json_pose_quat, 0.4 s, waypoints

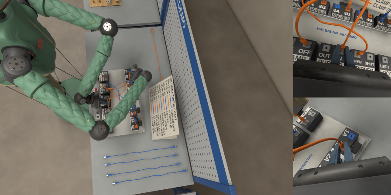R 690 -140 940, -49 48 -73, 71 71 0, 11. L 481 -345 939, 73 1 -68, 1 -100 0, 11. Base. Camera 645 -789 2295, 10 31 -95, 99 -14 6
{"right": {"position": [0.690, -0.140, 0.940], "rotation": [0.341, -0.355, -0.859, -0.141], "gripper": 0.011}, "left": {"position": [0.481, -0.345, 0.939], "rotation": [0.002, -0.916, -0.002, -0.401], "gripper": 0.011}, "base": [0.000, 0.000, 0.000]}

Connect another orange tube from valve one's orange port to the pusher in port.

{"right": {"position": [0.691, -0.140, 0.923], "rotation": [0.340, -0.356, -0.859, -0.141], "gripper": 0.000}, "left": {"position": [0.479, -0.345, 0.923], "rotation": [0.002, -0.916, -0.001, -0.400], "gripper": 0.000}}
